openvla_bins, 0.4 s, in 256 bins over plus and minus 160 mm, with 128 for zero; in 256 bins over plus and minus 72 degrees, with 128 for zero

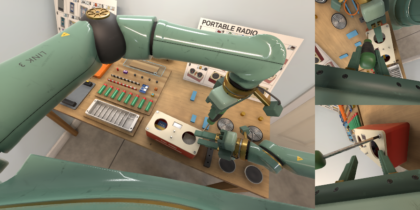R 155 121 551, -81 -13 58, 37 65 67, 49. L 181 22 453, -2 51 86, -88 40 -26, 28. Base. Camera 636, 0 -53 -85

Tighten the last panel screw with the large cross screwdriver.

128 128 128 128 128 128 117 131 128 127 127 170 198 45 128 128 128
